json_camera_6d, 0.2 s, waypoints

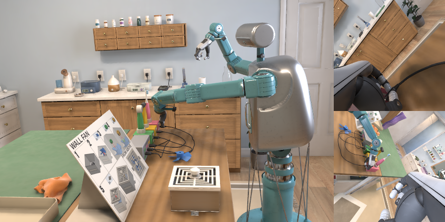R 221 -320 2056, -3 92 39, -87 17 -47, 16, tips 17 25 107, 17 69 108, 6 44 74. L -29 98 1873, -8 97 25, -9 24 -97, 0, tips 23 -35 106, 19 -54 108, 7 -45 62. Base. Camera 580, -5 -97 -25
{"right": {"position": [0.221, -0.320, 2.056], "rotation": [0.497, 0.352, -0.793, -0.867, 0.166, -0.470], "gripper": 0.016, "thumb": [0.017, 0.025, 0.107], "index": [0.017, 0.069, 0.108], "middle": [0.006, 0.044, 0.074]}, "left": {"position": [-0.029, 0.098, 1.873], "rotation": [0.993, 0.094, -0.067, -0.088, 0.240, -0.967], "gripper": 0.000, "thumb": [0.023, -0.035, 0.106], "index": [0.019, -0.054, 0.108], "middle": [0.007, -0.045, 0.062]}, "base": [0.000, 0.000, 0.000]}

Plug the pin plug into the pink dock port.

{"right": {"position": [0.219, -0.319, 2.057], "rotation": [0.498, 0.351, -0.793, -0.867, 0.168, -0.470], "gripper": 0.016, "thumb": [0.017, 0.025, 0.107], "index": [0.017, 0.069, 0.108], "middle": [0.006, 0.044, 0.074]}, "left": {"position": [-0.044, 0.098, 1.870], "rotation": [0.992, 0.097, -0.080, -0.101, 0.241, -0.965], "gripper": 0.000, "thumb": [0.021, -0.052, 0.097], "index": [0.023, -0.038, 0.096], "middle": [0.007, -0.045, 0.063]}, "base": [0.000, 0.000, 0.000]}
